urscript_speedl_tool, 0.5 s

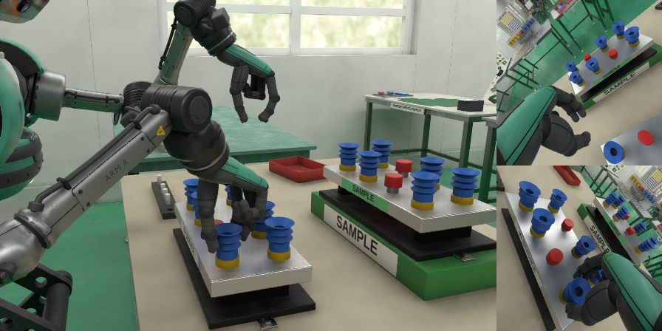R -31 260 588, -1 100 0, 61 1 79, 40, tips 15 18 124, 24 73 126, 6 74 125, -10 40 66, -21 39 60. L 10 125 844, 0 100 0, -95 0 -32, 24, tips 15 -28 124, 24 -66 125, 6 -66 125, -10 -40 66, -22 -39 60. Base. Camera 373, 0 26 97, 100 0 0

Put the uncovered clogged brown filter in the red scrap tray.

speedl(in_tool([0.000, 0.000, 0.000, 0.00, 0.00, 0.00]), a=5) # right
rq_move(205) # right
set_thumb([0.000, 0.004, 0.000]) # right
set_index([0.000, -0.012, 0.000]) # right
set_middle([0.000, -0.007, 0.000]) # right
set_ring([0.000, 0.000, 0.000]) # right
set_little([0.000, 0.000, 0.000]) # right
speedl(in_tool([0.056, 0.029, 0.022, 0.01, 0.02, 0.35]), a=5) # left
rq_move(192) # left
set_thumb([0.000, 0.000, 0.000]) # left
set_index([0.000, 0.000, 0.000]) # left
set_middle([0.000, 0.000, 0.000]) # left
set_ring([0.000, 0.000, 0.000]) # left
set_little([0.000, 0.000, 0.000]) # left
set_base([0.000, 0.000, 0.000])
